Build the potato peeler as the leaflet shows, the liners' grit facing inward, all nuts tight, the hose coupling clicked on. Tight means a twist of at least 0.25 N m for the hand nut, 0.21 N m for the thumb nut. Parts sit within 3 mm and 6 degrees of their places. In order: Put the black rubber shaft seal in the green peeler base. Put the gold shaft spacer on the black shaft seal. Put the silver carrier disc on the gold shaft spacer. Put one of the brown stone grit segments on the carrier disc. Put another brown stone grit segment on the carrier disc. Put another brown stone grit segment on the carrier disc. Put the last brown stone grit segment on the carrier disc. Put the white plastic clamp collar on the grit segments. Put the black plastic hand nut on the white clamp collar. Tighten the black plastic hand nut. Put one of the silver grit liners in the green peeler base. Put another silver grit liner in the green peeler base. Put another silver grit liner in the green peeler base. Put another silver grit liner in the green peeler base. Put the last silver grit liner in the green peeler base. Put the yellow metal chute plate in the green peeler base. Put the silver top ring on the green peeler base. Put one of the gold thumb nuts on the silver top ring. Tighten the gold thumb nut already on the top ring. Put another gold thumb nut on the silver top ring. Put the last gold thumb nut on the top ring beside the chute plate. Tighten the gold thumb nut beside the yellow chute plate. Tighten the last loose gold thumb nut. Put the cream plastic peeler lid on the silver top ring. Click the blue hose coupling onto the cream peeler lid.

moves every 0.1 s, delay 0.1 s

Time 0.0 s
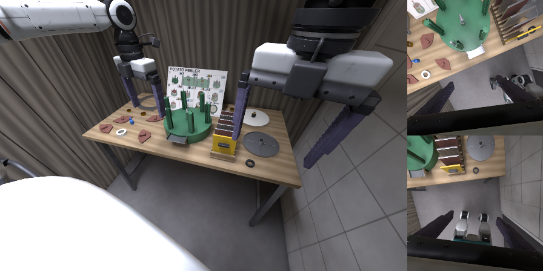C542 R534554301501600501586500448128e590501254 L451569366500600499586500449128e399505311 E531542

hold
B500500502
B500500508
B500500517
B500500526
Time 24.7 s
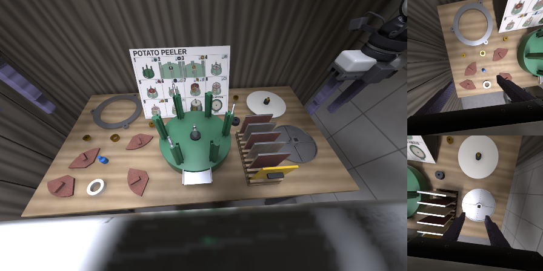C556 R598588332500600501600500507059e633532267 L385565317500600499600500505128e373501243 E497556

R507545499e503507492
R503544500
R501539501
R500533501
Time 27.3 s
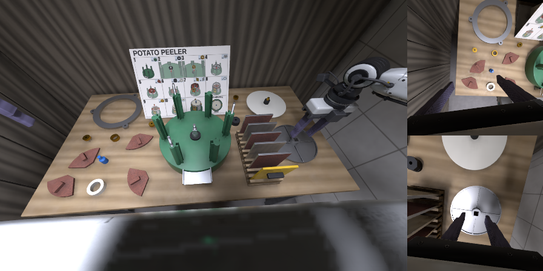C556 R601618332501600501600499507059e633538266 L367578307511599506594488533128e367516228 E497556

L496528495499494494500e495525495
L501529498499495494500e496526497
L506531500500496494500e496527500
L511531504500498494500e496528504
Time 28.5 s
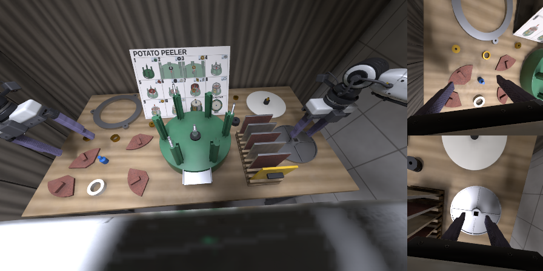C556 R601618332501600501600499507059e633538266 L388611320529596500591472532128e366545243 E497556

L523506520500507504500e506500527
L519502520500507505500e507496526
L516501518501507506500e507493524
L513499517501507506500e507491522
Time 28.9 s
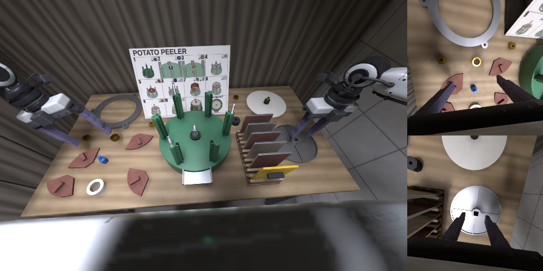C556 R601617332501600501600499507059e633538266 L396612328522598497595479521128e369542255 E497556

L510497516501506507500e508490522
L506495516501505507500e508488520
L504494514502505507500e507488517
L503493512502504507500e506489513
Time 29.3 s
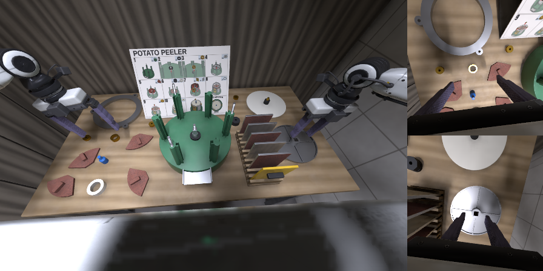C556 R601618332501600501600499507059e633538266 L400610335511599497599489513128e372538264 E497556

L501493510501504506500e505490512
Re500502500 L500494509501503505500e505490510
L499495507501502505500e504491506
L499496505501501504500e503493505
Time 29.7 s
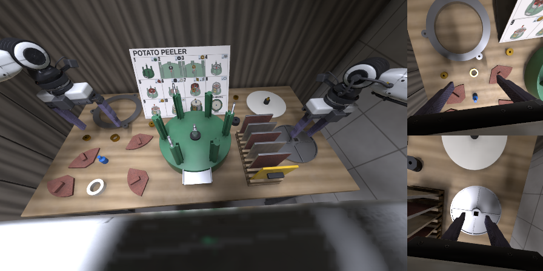C556 R601618332501600501600499507059e633538266 L400607339503600499600498508128e375533268 E497556

L499497503501501502500e502496503
Re500499500 L499499502
hold
L500500500
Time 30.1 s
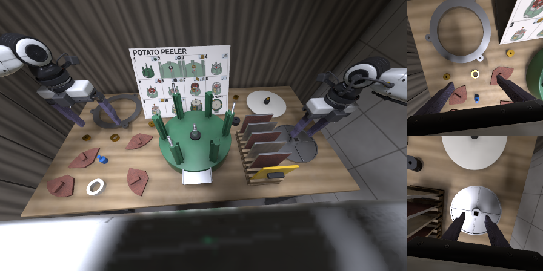C556 R601618332501600502600499507059e633538266 L400607340501600500600499507128e375532269 E497556

hold
L500500500500500501500
L500501500500500501460
L500506500500500500460
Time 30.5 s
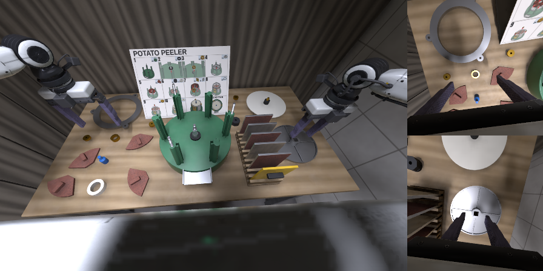C556 R601618332501600501600499507059e633538266 L400607340500600499600500507128e375532269 E497556

L500512500500500500460
L500518500
L500524500
L500529500500500500460
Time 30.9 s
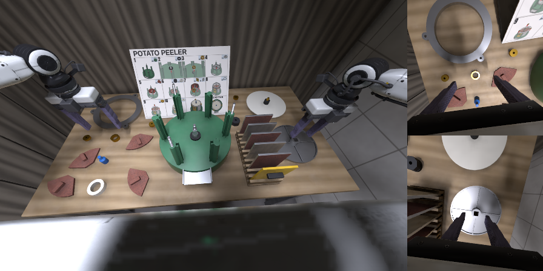C556 R601618332501600501600499507059e633538266 L400615340500600499600500507090e376535270 E497556

L500530499500500500468
L500529499
L501526500
L501522500
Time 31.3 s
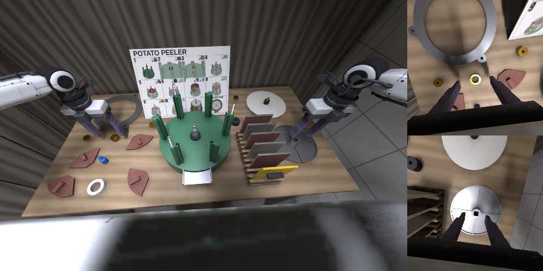C556 R601618332501600501600499507059e633538266 L400628340500600499600500507067e377540271 E497556

L500516500
L499511500
L500506501
L500503500
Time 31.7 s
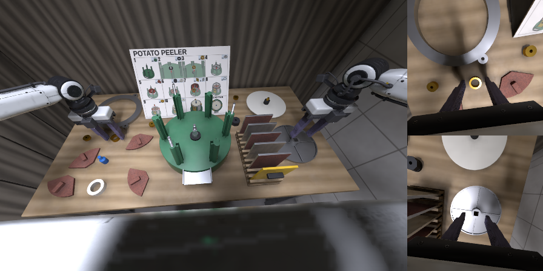C556 R601618332501600501600499507059e633538266 L400633340500600499600500507058e378542272 E497556

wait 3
L500500500500500500460
L500500500500500500460
L500500500500500500460
hold
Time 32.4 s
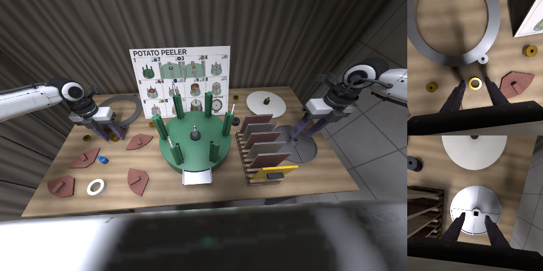C556 R601618332501600501600499507059e633538266 L400633340500600499600500507050e378542272 E497556

L500500500500500500461
hold
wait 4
L500494500
L501487500
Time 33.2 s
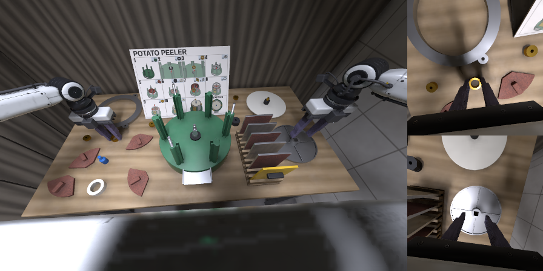C556 R601618332501600501600499507059e633538266 L400633340500600499600500507033e377542272 E497556

L502479500
L502471500
L502462500
Re500500501 L501456500e497483497
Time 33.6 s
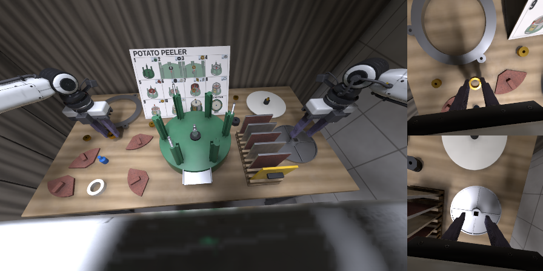C556 R601618332501600501600499507059e633538266 L401622340500600500600500507033e376538270 E497556

L501453500e499481498
L502452500
L504451499
L505450499
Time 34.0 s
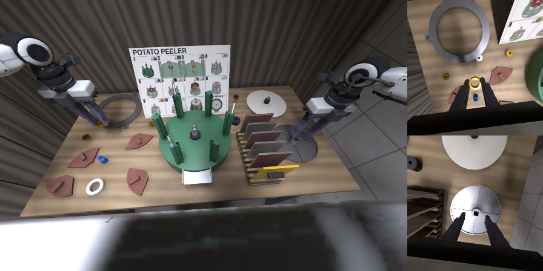C556 R601617332501600501600499507059e633537266 L401600340500600500600500507033e375529268 E497556

L511452498
L519455498
L528460498e509481510
L535466497
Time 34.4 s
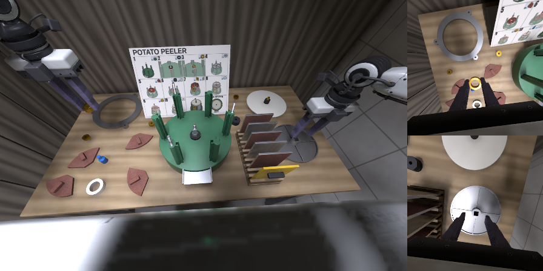C556 R601617332501600501600499507059e633537266 L408580339500600500600500507033e378522271 E497556

L541475496
L546483496
L550487496
L552491496e521489519
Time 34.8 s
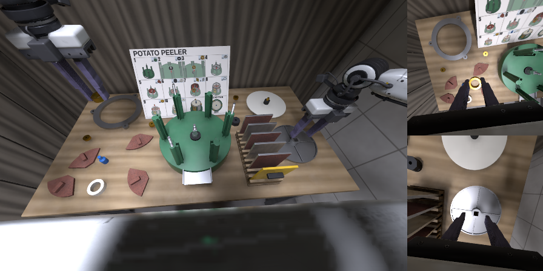C556 R601618332501600501600499507059e633538266 L426571337499600499600501507033e385518278 E497556

L551494496e523488519
L551495495e524491519
L550495494e525492519
L549497494500500499500e527493518
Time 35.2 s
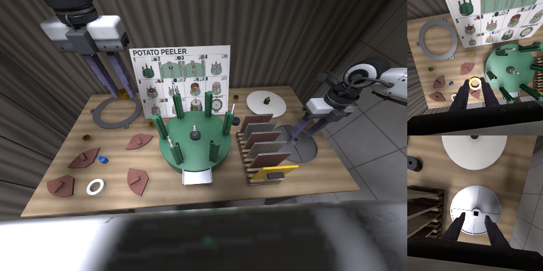C556 R601617332501600501600499507059e633538266 L449567335499600499600501507033e396513287 E497556

L550497495e529493518
L549497496e532493517
L547496496e533493515
L543496497e532494513
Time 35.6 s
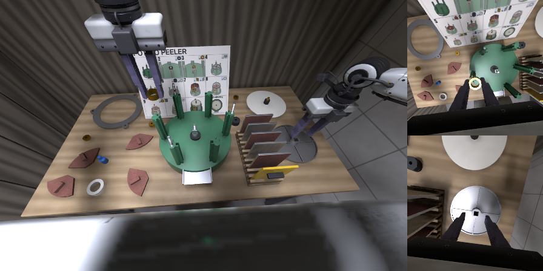C556 R601617332501600501600499507059e633538266 L471566333500600499600501507033e410510295 E497556

L539499499e530496511
L536505499e527499510
L530516499
L523525499
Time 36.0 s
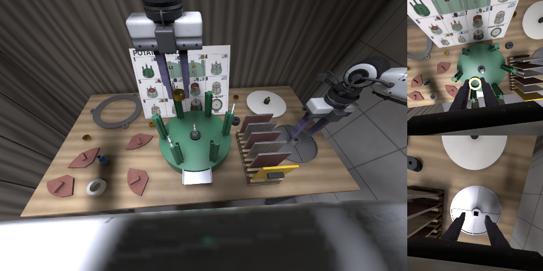C556 R601618332501600501600499507059e633538266 L488567332500600499600500507033e422510299 E497556

L514533499
L506536499
L501534499
L499530500
